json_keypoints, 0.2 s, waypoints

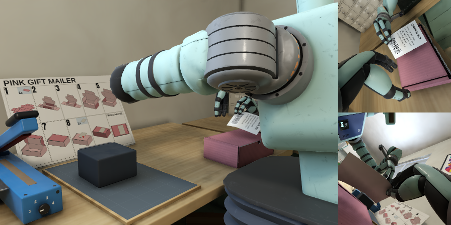R 379 -271 941, 8 91 -41, 1 41 91, 0, tips 14 35 104, 19 43 104, 4 43 105. L 367 -134 959, -5 13 -99, -32 94 14, 54, tips 13 -6 104, 18 -73 105, 3 -73 105. Base. Camera -144 616 1118, 69 -70 -17, -71 -70 1
{"right": {"points": [369.1, -380.4, 990.4, 378.6, -275.5, 932.0, 378.7, -267.2, 950.2], "thumb": [13.7, 34.7, 103.9], "index": [19.3, 42.5, 104.4], "middle": [4.0, 42.7, 105.3]}, "left": {"points": [372.7, -150.2, 1077.8, 355.5, -99.5, 964.1, 379.1, -169.1, 953.7], "thumb": [12.7, -5.8, 104.4], "index": [17.7, -72.7, 105.4], "middle": [3.2, -72.6, 105.1]}, "base": [0.0, 0.0, 0.000]}

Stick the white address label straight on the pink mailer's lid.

{"right": {"points": [367.3, -379.1, 985.7, 378.9, -274.4, 927.2, 379.7, -266.3, 945.4], "thumb": [16.2, 49.7, 97.9], "index": [17.1, 33.6, 100.6], "middle": [4.1, 36.5, 102.1]}, "left": {"points": [369.7, -159.4, 1070.2, 356.4, -107.8, 956.5, 376.5, -178.6, 946.3], "thumb": [13.1, -6.5, 103.7], "index": [17.7, -72.8, 105.4], "middle": [3.3, -72.5, 105.1]}}
